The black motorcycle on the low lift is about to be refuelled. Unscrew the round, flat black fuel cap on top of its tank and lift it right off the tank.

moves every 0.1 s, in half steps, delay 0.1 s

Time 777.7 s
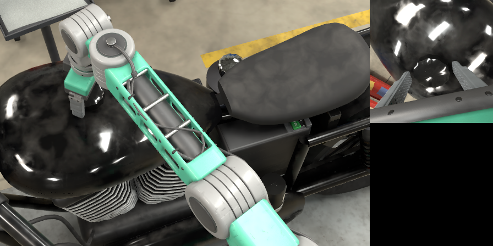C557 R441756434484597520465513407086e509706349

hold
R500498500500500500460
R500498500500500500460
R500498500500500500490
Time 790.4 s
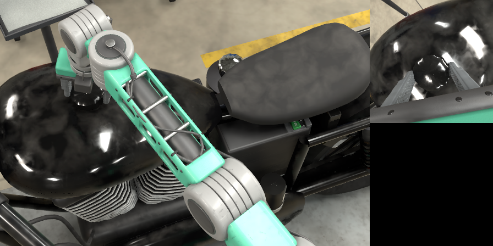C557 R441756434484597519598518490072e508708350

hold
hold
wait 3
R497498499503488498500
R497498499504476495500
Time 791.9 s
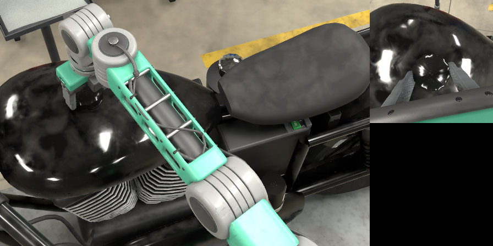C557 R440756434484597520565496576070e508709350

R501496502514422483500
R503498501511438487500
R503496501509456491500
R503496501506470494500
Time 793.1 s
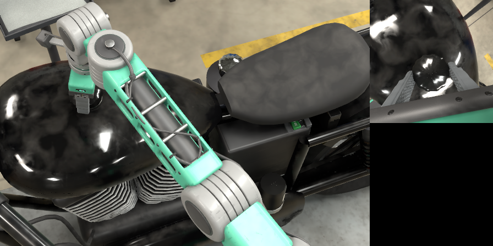C557 R440755434484597520510482598070e508712350

R503478496
R505468493e505476493
R509464491e509462491
R509464491e513456486
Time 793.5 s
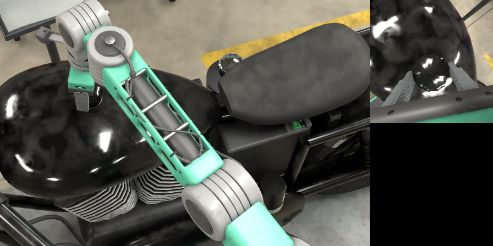C557 R441749433484597520510482598070e508707349

R509472491e513460486
R505484493e510472490
R503492496e506488494
Re501498497
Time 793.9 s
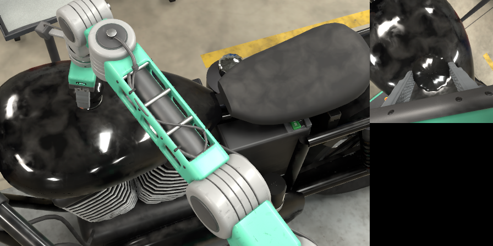C557 R442746431484597520510482598070e510702348

hold
hold
hold
R517498506500504500500
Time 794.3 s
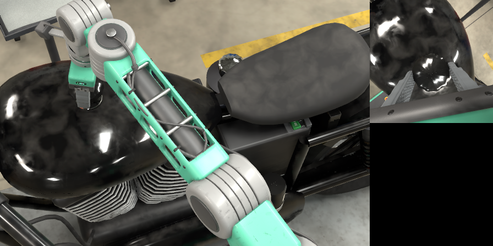C557 R442746431484597520510482598070e510702348

R539496513500508500500
R572496522501514502500
R595498532501520502500
R614502537498522501500
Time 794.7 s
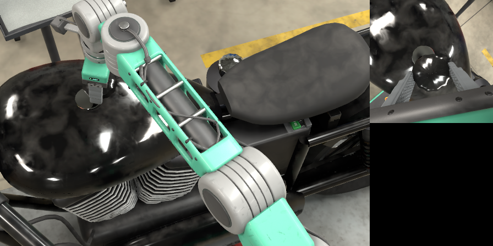C557 R454745436485597521519482596070e517690345

R618506540498524501500
R619510541498524501500
R619514541500526500500
R619518541500526500500
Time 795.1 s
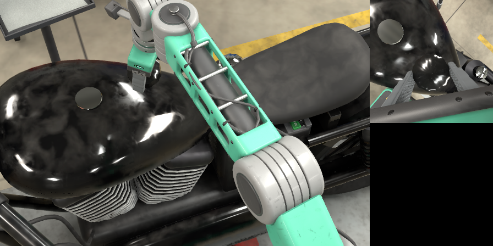C557 R478747444488597523535483592070e528683345

R618524540499524498500
R616528541500524500500
R616534541500524500500
R613540538500526500500
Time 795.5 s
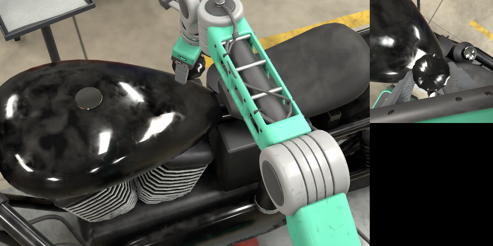C557 R501753452491597524550484585070e537681347

R611544539500526500500
R606552539500524500500
R603562537500524500500
R594570533501524502500
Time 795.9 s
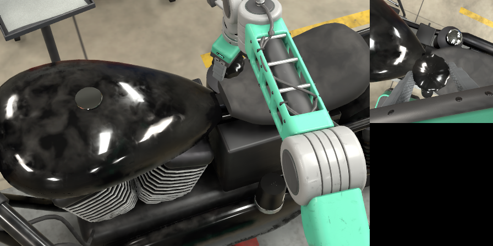C557 R523763459495597524564484575070e544685352

R582574528501522502500
R563572522501520502500
R545570516501518502500
R526554510501512502500
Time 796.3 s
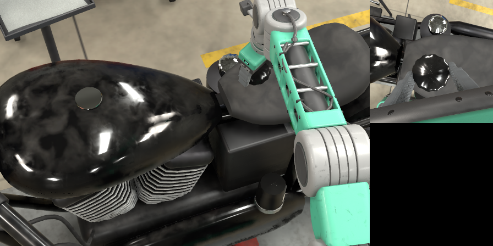C557 R536778464497597525574486565070e548691357

R514534504501508502500
R505516502
hold
R500500500
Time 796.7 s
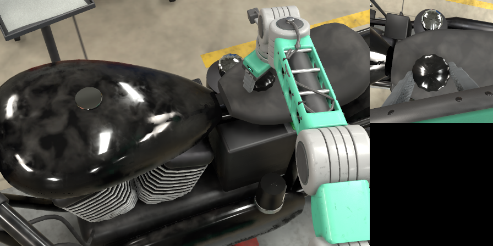C557 R538783464497597525577486563070e549693358

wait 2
R500502500
R500506500
R500510500
R500512500
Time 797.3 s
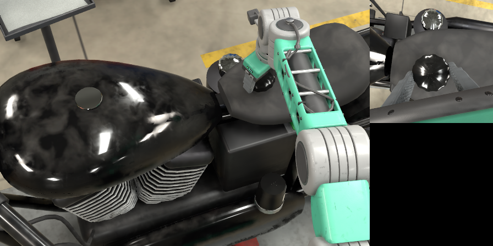C557 R538784464497597525577486563070e549693358

R500512500
R500512500
R499514498
R499518498
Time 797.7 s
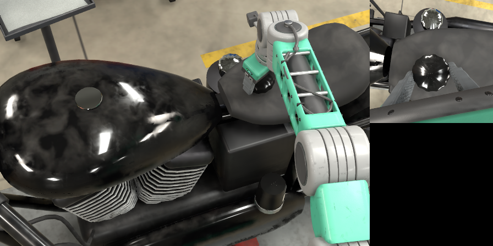C557 R538785464498596526577485563070e549693358

R499522498
R499528498
R499532498
R499502503500500500500
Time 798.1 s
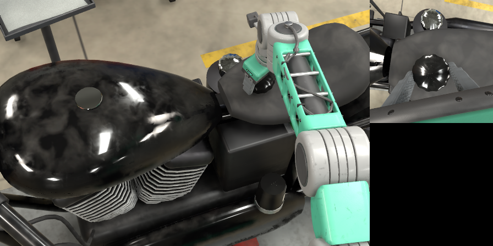C557 R538785464497596527577484562070e549693358

R500502500497500499500
hold
hold
hold
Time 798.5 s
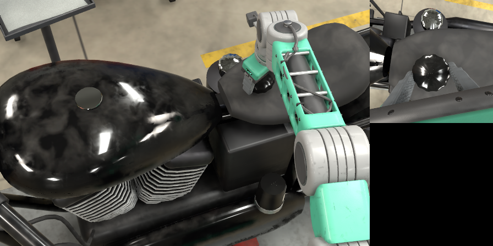C557 R538785465498596526576485563070e548693358

R500502500
R500502500498500501514
R501502497
hold
hold
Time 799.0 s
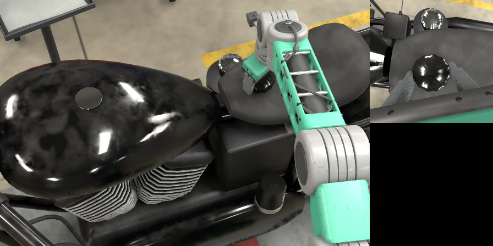C557 R538785464498597526576485563075e549693358

hold
hold
R501502502500500500510
R502494499
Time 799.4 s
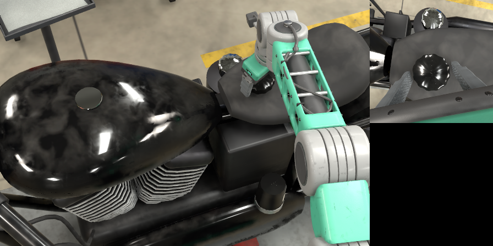C557 R538785464498597526576485563093e548693358

R501482497498500501511
R501462490
R501446486500500500507
R502436483
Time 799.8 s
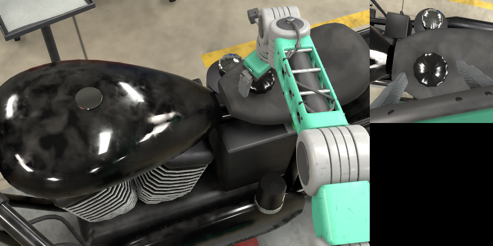C557 R538779463498597525577486563110e549689356

R500436484
R501446486
R500456488
R501472493
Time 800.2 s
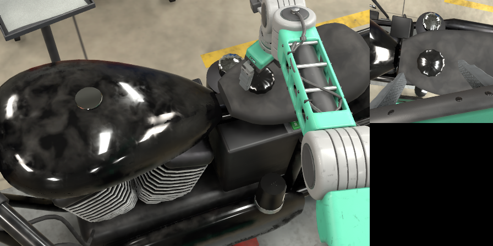C557 R538768460498597526576485563110e549684351

R500484496
hold
hold
hold
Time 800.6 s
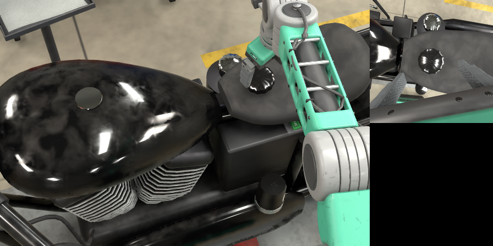C557 R538766459498597525576485563110e549683351

hold
hold
hold
hold
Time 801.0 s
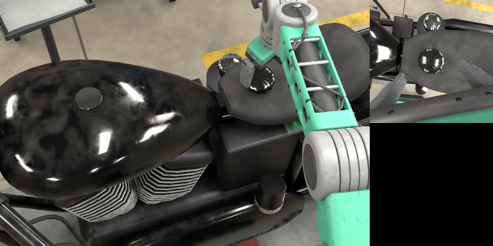C557 R538766459498597525576485563110e549683351

hold
hold
hold
hold
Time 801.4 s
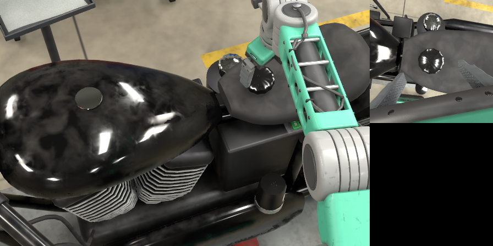C557 R538766459498597525576485563110e549683351

done
